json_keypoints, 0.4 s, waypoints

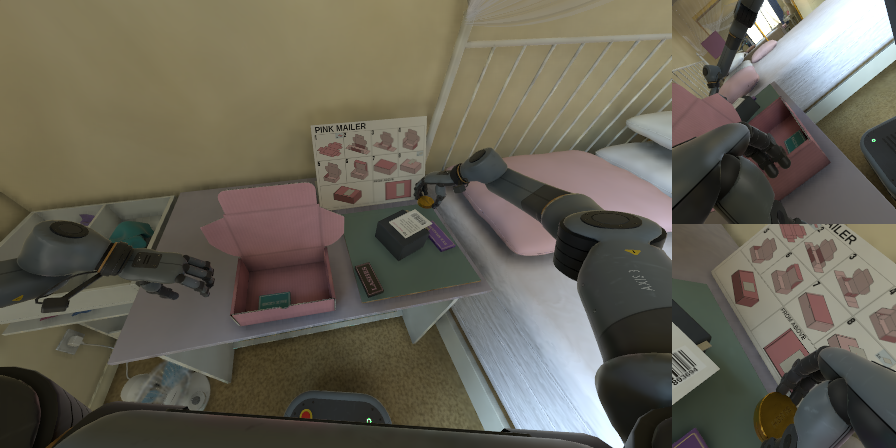R 738 -285 832, 1 1 -100, 74 67 2, 46, tips 17 15 123, 26 77 124, 6 77 125, -15 71 121. L 338 352 879, 2 -10 -99, -21 97 -11, 57, tips 17 -10 124, 27 -83 125, 6 -84 125, -16 -83 121. Base. Head 3 48. Camera 128 4 1364, 67 4 -74, 5 -100 0
{"right": {"points": [736.6, -285.8, 951.6, 713.7, -307.3, 831.2, 763.0, -262.8, 832.2], "thumb": [16.9, 14.5, 123.4], "index": [26.3, 77.4, 124.4], "middle": [5.6, 77.5, 124.9], "ring": [-14.7, 70.7, 121.0]}, "left": {"points": [335.6, 363.9, 998.6, 329.9, 389.2, 875.2, 346.4, 314.0, 883.4], "thumb": [16.9, -9.5, 123.8], "index": [26.9, -83.3, 124.7], "middle": [5.6, -83.7, 124.8], "ring": [-15.9, -83.3, 120.6]}, "base": [0.0, 0.0, 0.000], "head": [0.052, 0.839]}

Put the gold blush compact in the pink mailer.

{"right": {"points": [723.1, -282.5, 1006.9, 706.1, -299.4, 886.5, 743.3, -263.9, 887.3], "thumb": [18.9, 32.6, 120.4], "index": [25.4, 66.5, 122.6], "middle": [5.6, 70.6, 123.1], "ring": [-14.9, 71.4, 121.1]}, "left": {"points": [335.9, 363.9, 998.5, 330.1, 389.4, 875.1, 346.8, 313.9, 883.3], "thumb": [16.8, -9.7, 123.8], "index": [27.0, -83.3, 124.7], "middle": [5.6, -83.8, 124.8], "ring": [-15.5, -83.5, 120.6]}, "base": [0.1, 0.0, 0.001], "head": [0.055, 0.838]}
